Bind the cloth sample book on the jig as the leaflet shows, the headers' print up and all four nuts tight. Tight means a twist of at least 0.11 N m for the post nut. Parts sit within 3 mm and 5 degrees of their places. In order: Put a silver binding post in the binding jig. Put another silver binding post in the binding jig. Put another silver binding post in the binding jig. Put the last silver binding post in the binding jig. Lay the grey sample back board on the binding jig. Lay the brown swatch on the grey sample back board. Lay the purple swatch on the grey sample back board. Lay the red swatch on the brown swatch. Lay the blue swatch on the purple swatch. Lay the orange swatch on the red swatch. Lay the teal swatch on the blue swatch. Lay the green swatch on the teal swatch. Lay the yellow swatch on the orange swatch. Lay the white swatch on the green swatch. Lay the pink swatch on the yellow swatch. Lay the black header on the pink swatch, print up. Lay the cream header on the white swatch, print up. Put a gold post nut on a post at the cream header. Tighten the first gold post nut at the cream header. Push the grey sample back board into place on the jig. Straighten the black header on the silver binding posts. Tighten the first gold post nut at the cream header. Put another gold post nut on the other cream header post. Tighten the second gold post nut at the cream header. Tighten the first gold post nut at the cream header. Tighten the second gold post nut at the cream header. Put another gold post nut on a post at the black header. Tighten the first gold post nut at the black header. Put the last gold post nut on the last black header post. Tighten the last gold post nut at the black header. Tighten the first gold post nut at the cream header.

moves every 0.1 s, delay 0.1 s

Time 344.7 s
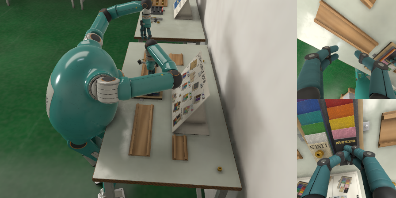C540 R502727568501600501514499599000t500499642i512501644m488499644e528677498 L493694643500600500545500411040t500529645i512472646m488472646e425660657

R500501501500482500500t500499501i500501501
R500501501500482500500m500501500
R501501501500482500500t500501500
R500501501500482500500t500502499i500498499m500498499
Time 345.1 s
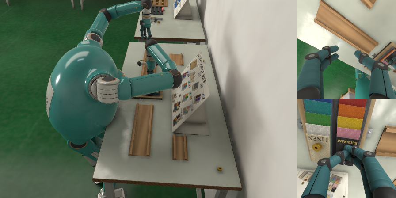C540 R502727568500600501486499599000t500499643i512502645m488500645e528677498 L493694642500600500545500411040t500529645i512472646m488472646e425660657

R500501501500482500500t500503499i500497499
R500501501500481499500t500504498m500497499
R500501501500481499500t500501500i500499500m500500501e500495501
R499501501500482500500t500503499i500498499m500498500
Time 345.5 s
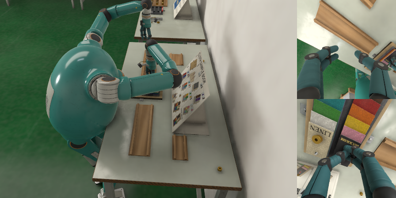C540 R502727569500600501459500591000t500500643i512501645m488498644e527677499 L493694642500600500545500411040t500529645i512472646m488472646e425660657

R499501501500482500500
R500501501500482500500i500497499m500498499
R500500501500482500500t500495502i500503502m500505502
R499500501500482500500t500502499i500499500m500499499
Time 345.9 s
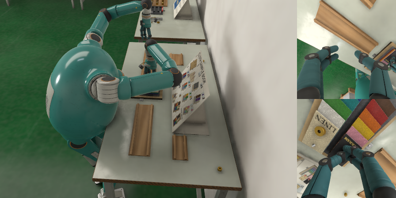C540 R501727569500600501435500576000t500502643i512499644m488497644e527676499 L493694643500600500545500411040t500529645i512472646m488472646e425660657

R499500501500482500500t500494502i500505502m500506502
R499500501500482500500i500504502
R499500500500483500500
R499501500500486500500t500497501i500502501m500504501
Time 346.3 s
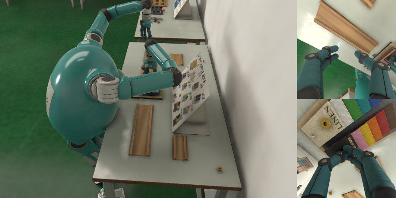C540 R501727569500600501417500555000t500499643i512500645m488499645e527675499 L493694642500600500545500411040t500529645i512472646m488472646e425660657

R500501500500490500500t500501500i500501500m500499500
R500501500500494500500i500499500
Ri500499500
Rt500497502i500502501m500503501
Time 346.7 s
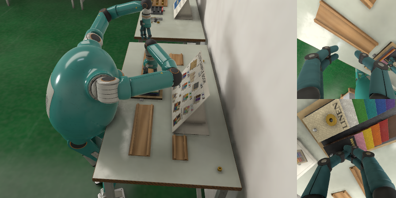C540 R501727569500600501409500541000t500499643i512501645m488500645e527675499 L493694643500600500545500411040t500529645i512472646m488472646e425660657

hold
Rt500502500i500499500m500498500
Rt500502499
hold
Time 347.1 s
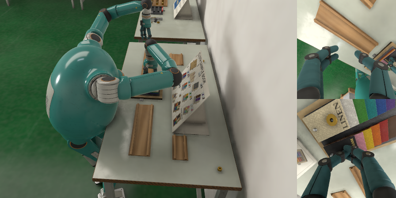C540 R501727569500600501409500541000t500500644i512501645m488500645e527675499 L493694643500600500545500411040t500529645i512472646m488472646e425660657

Rt500502499i500499499
hold
hold
hold
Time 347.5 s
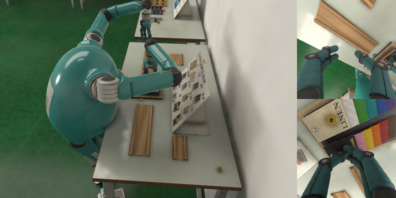C540 R501727569500600501409500541000t500500643i512500645m488499645e527675499 L493694643500600500545500411040t500529645i512472646m488472646e425660657

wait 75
Rt500498500i500502500m500502500
Rt500491501i500509501m500509501
Rt500485502i500514502m500516501
Rt500484503i500514502m500516502
Ri500511501m500512501
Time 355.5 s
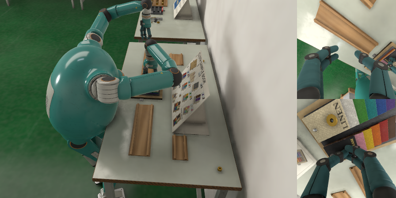C540 R501727569500600501409500541000t500494644i512506645m488504645e527675499 L493694643500600500545500411040t500529645i512472646m488472646e425660657

Rt500491502i500508501
R501501500t500493501i500503500m500503500
Rt500493501
R501500500t500494501i500499500
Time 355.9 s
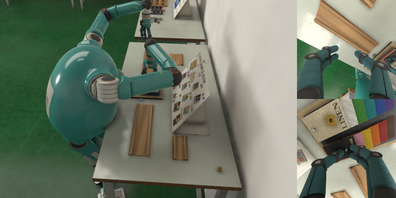C540 R500726569500600501409500541014t500485645i512517647m488516646e527675499 L493694643500600500545500411040t500529645i512472646m488472646e425660657

R501499500
R500497500t500500501m500499500
R500494500t500506499i500497499m500496499
R500493500t500510497i500494498m500494498
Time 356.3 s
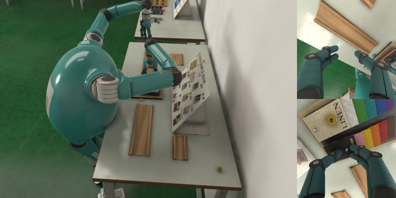C540 R501726569500600501409500541019t500480646i512516647m488516646e527675499 L493694643500600500545500411040t500529645i512472646m488472646e425660657

R500493500t500501500i500500501m500501500
R503496500500503500500i500502501
R506498500500506500500
R509500499500509500500
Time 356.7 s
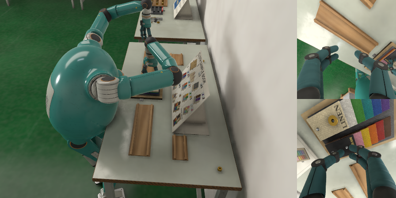C540 R501723569500600501409500542012t500485645i512515647m488514646e527673499 L493694643500600500545500411040t500529645i512472646m488472646e425660657

R511500498500512500500i500500499m500500501
R513500498500514500500i500499500
R513499499500514500500
R513500499500514500500
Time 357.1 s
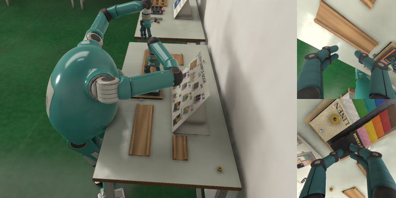C540 R506723569500600501418500557015t500483646i512515646m488516647e528674497 L493694643500600500545500411040t500529645i512472646m488472646e425660657

R513500499500514500500t500501500
R511500499500512500500
R507500500500509500500
R504501500500505500500
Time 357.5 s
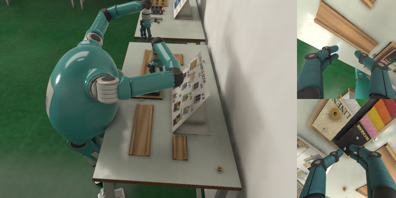C540 R511723568500600501431500573014t500484646i512515647m488516647e529674496 L493694643500600500545500411040t500529645i512472646m488472646e425660657

R501502500
R500504500e501498499
R500504500
R500504499
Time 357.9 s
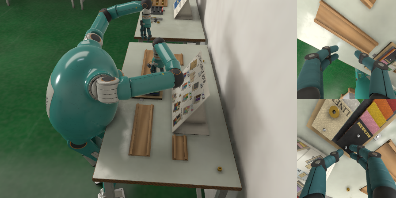C540 R512724568500600501435499576014t500484646i512515647m488516647e529674495 L493694643500600500545500411040t500529645i512472646m488472646e425660657

R500504500
R500504500
R500503500
hold
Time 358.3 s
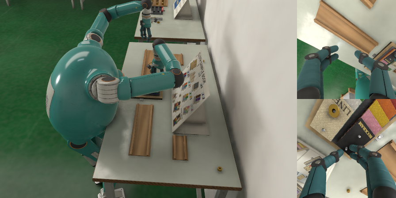C540 R512726568500600501435500576014t500484646i512515647m488516647e529674495 L493694643500600500545500411040t500529645i512472646m488472646e425660657

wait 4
R500501500
hold
R501502501
Rt500504500i500495500m500495500
Rt500505500m500494500
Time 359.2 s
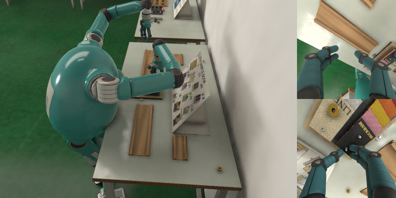C540 R512726568500600501434499575014t500484646i512515647m488515647e529675495 L493694643500600500545500411040t500529645i512472646m488472646e425660657

R501502500t500505500i500495500
Rt500500499i500494500m500494500
Ri500494500m500494500
Ri500494500m500494500
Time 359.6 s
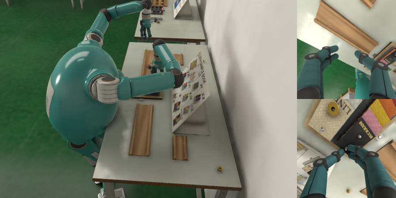C540 R513726568500600501434499575006t500486646i512510647m488510647e529675495 L493694643500600500545500411040t500529645i512472646m488472646e425660657

Rt500504499i500499499m500499499
R500502500500496500500t500508498i500498498m500498498
R500500500500492500500t500510497i500496497m500496497
R500500500500487500500
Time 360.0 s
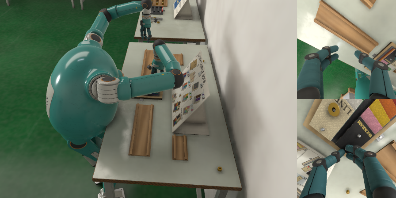C540 R513727568500600501433499574000t500489645i512506646m488506646e529675495 L493694643500600500545500411040t500529645i512472646m488472646e425660657

R499500500500483500500t500502499i500498499m500498499
R499500501500482500500i500499500m500500501
R499500501500482500500t500499501i500500501m500501501
R500500501500482500500
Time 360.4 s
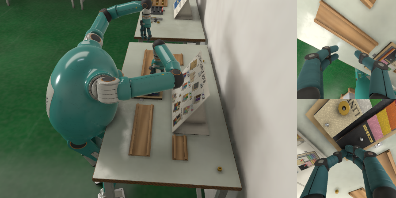C540 R512727569500600501417499556000t500493643i512504645m488504645e529675495 L493694642500600500545500411040t500529645i512472646m488472646e425660657

R500500500500481500500i500499500
R499501500500482500500t500501500
R499501500500482500500m500499500
R499500500500482500500
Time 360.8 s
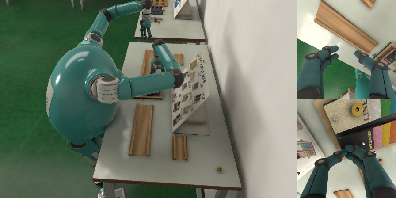C540 R512727569500600501405499531000t500492644i512505646m488504646e529675496 L493694643500600500545500411040t500529645i512472646m488472646e425660657

R499500500500482500500
R499501500500482500500
R499501500500482500500
R500501500500482500500
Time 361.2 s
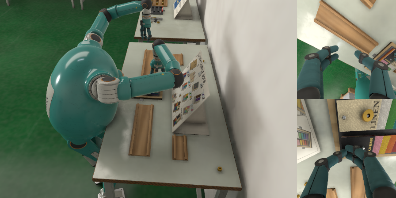C540 R511727569499600501400499504000t500493644i512505646m488504646e529675496 L493694643500600500545500411040t500529645i512472646m488472646e425660657

R500501500500481500500
R499501500500482500500e500496500
R499500499500482500500t500502499i500497499m500499499
R500500499500482500500t500503499m500498499
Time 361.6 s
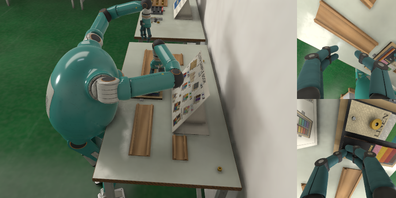C540 R511727569499600501403499475000t500493644i512505646m488504646e529674496 L493694642500600500545500411040t500529645i512472646m488472646e425660657

R499501500500482500500t500501500i500498500m500499500
R499501500500482500500
R499501500500481500500t500501500
R499501500500482500500t500503499i500497499m500499499
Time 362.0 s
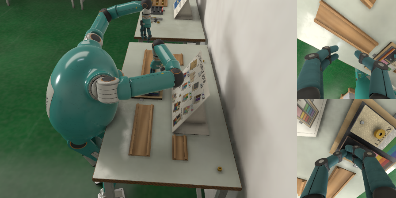C540 R511727568499600500414499450000t500493644i512505646m488504646e529674496 L493694643500600500545500411040t500529645i512472646m488472646e425660657

R499501499500482500500
R499501499500482500500t500504499m500498499
R500501499500482500500
R500501500500485500500t500503499
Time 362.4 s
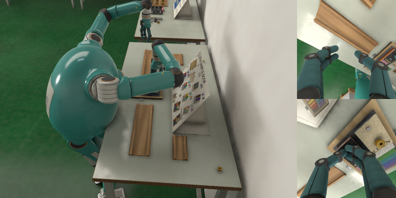C540 R510727568499600500431499428000t500493644i512504646m488503645e529674496 L493694643500600500545500411040t500529645i512472646m488472646e425660657

R500501500500490500500i500496499
R500501500500495500500
hold
hold
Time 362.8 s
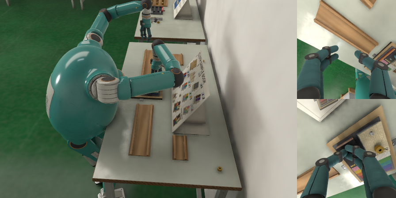C540 R510727568499600500444499417000t500494644i512504647m488503645e529674496 L493694642500600500545500411040t500529645i512472646m488472646e425660657

hold
Ri500497499
R500501500t500501500i500499500m500499500
Rt500499500i500501500m500501500
Rt500498500i500502500m500502500
Rt500496500i500504500m500504500
Rt500495500i500505500m500505500
Rt500490501i500512500m500510501
Ri500509500
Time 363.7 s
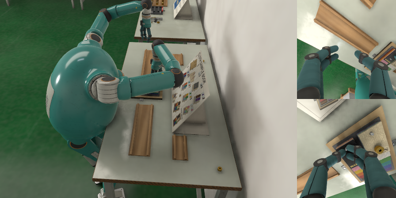C540 R510727568499600500444499417002t500489645i512509647m488507646e529674496 L493694643500600500545500411040t500529645i512472646m488472646e425660657

Rt500496501i500506500m500507501
Rt500499500
hold
R500498500
R500496500
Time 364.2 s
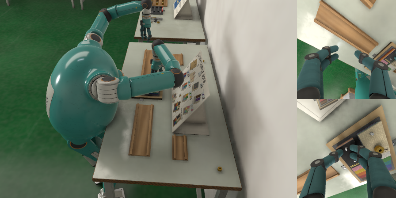C540 R510727568499600500444499417016t500483645i512516647m488516647e529674496 L493694643500600500545500411040t500529645i512472646m488472646e425660657

R500492500
R499490499500499500500t500499500i500501500m500501500
R497491494500492500500
R494493489500485500500t500498500i500502500m500502500
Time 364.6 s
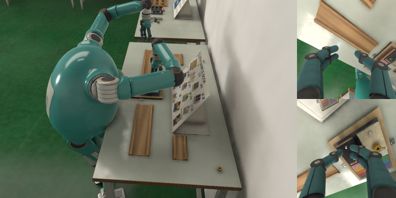C540 R510724568499600500444500417016t500483645i512516647m488516647e529672496 L493694643500600500545500411040t500529645i512472646m488472646e425660657

R493495487500482500500i500501500
R492497486500482500500t500498500i500502500m500502500e504496490
R491499486500482500500
R491500486500482500500t500498500i500502500m500502500
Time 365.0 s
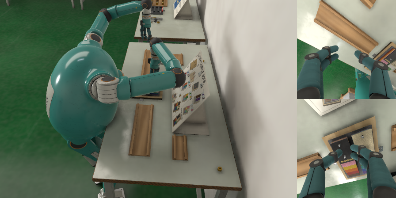C540 R507721562500600500467500406020t500481645i512518647m488518647e531671492 L493694643500600500545500411040t500529645i512472646m488472646e425660657

R490501486500482501500
R490501486499482501500t500498500i500502500m500502500
R490501487499482500500
R490501487500482500500t500498500i500502500m500502500
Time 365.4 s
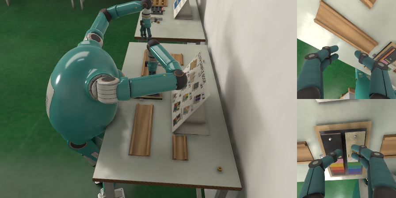C540 R503722556499600500494500400023t500479645i512520647m488520647e532671488 L493694642500600500545500411040t500529645i512472646m488472646e425660657

R492504489500482500500
R494507493500484500500
R497507497500490500500
R499505499
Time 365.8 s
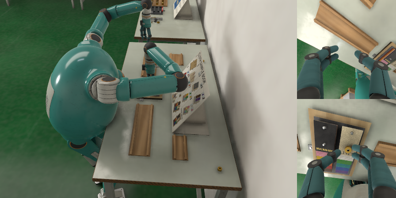C540 R499723551500600500521500402027t500477645i512521647m488521647e533673485 L493694642500600500545500411040t500529645i512472646m488472646e425660657

R500505500
R500504500
R500502500
hold
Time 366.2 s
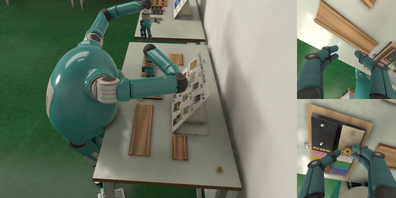C540 R499725551500600500524500403027t500477645i512522647m488521647e533674485 L493694643500600500545500411040t500529645i512472646m488472646e425660657

hold
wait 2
R500502500t500502499i500498499m500498499
R500503500t500505499i500495499m500495499
R500503500t500501500i500499500m500499500
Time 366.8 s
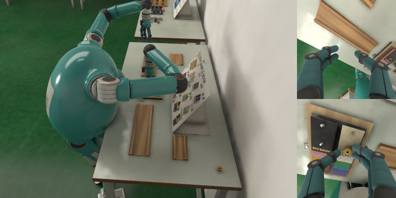C540 R499726551500600500524500403025t500478645i512521646m488521646e533674485 L493694643500600500545500411040t500529645i512472646m488472646e425660657

R501502500t500504499i500497499m500497499
Rt500498501i500501501m500501501
R500501500t500503499i500498499m500497499
Rt500501501i500498501m500498501
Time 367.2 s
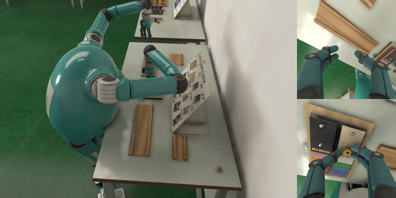C540 R499727551500600500524500403021t500480645i512519646m488519646e533675485 L493694643500600500545500411040t500529645i512472646m488472646e425661657

Rt500503500i500496500m500496500
Rt500503501i500496501m500496501
Rt500504500i500495500m500496500
Rt500502501i500499500m500499500
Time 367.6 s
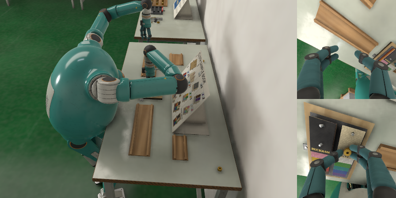C540 R499727551500600500524500403015t500483645i512515647m488515647e533675485 L493694643500600500545500411040t500529645i512472646m488472646e425661657

Rt500502499i500498499m500497499
Rt500504498i500496498m500495498
Rt500505497i500495498m500494497
Rt500506497i500494498m500493497
Rt500506498
Rm500494498
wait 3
R500499500500507500500
R501500501500515500500
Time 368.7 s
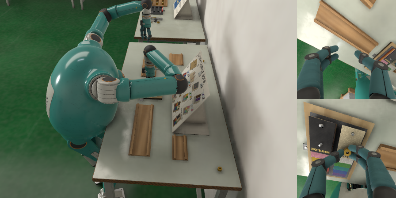C540 R499727551500600500522500403010t500486645i512513646m488513646e533675485 L493694643500600500545500411040t500529645i512472646m488472646e425660657

R501500501500524500500
R501500500500531500500
R501500500500534500500t500506498m500493498
R500500500500533500500i500497499e500497499
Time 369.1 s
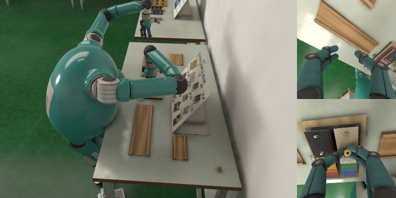C540 R499727551499600500483500401009t500486645i512511646m488514646e533676485 L493694643500600500545500411040t500529645i512472646m488472646e425660657

R499500500500527500500t500507497m500490497
R499500500500519500500t500508497m500488496
R499500500500510500500m500487495
Rt500508497i500499500
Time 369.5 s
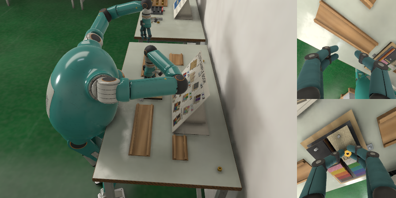C540 R500727551500600500449500414008t500487644i512509645m488516647e533675484 L493694642500600500545500411040t500529645i512472646m488472646e425660657

Rm500486495
R498500501500500501500
hold
Rt500506498m500490497
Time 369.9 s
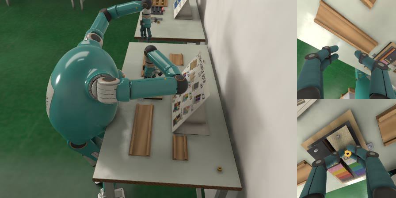C540 R500727551499600500448499415008t500487644i512508645m488515647e533675484 L493694642500600500545500411040t500529645i512472646m488472646e425660657

Rt500502499m500497499
Rt500499500i500501500m500501500
Rt500498500i500503500m500502500
Rt500497500i500504500m500503500
Rt500495500i500505500m500504500
Rt500495500i500511501
Rt500496500i500511501m500502499
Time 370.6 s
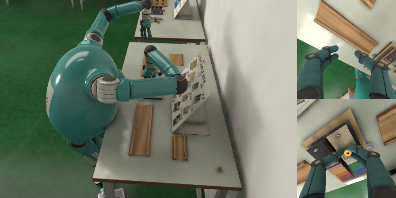C540 R500727551499600500448499415015t500484645i512512645m488519647e533675484 L493694643500600500545500411040t500529645i512472646m488472646e425660657

Rt500497500
Rt500498501i500503501
Ri500500501
Ri500499500
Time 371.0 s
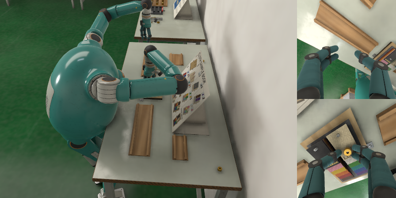C540 R499727551499600500448499414025t500479646i512521647m488521646e533675484 L493694643500600500545500411040t500529645i512472646m488472646e425660657

hold
Ri500499500
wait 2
R501500498
R502500497
R502500497
R502500497
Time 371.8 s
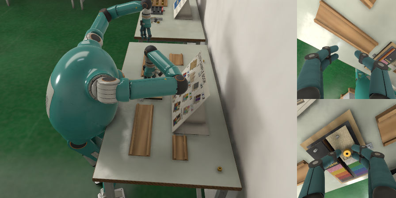C540 R500727550499600500448499414025t500479646i512521647m488521646e533675483 L493694643500600500545500411040t500529645i512472646m488472646e425660657

hold
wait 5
Rt500505500i500495500m500496500
Rm500490500
Rt500505500i500495500m500496500
